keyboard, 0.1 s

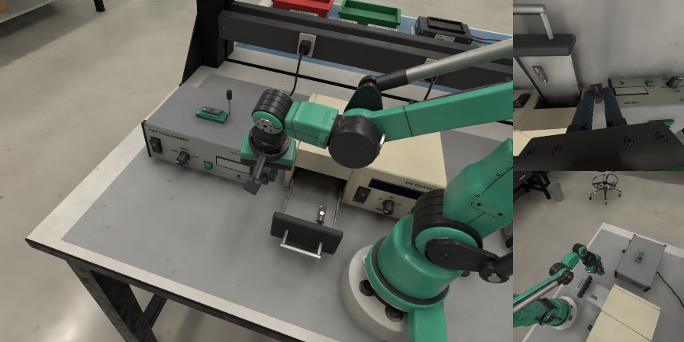R 42 386 371, 4 94 34, -99 -1 14, 15. Camera 504, 5 72 70, 100 -7 0

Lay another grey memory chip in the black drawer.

> d12 f3 s2 e2 x4
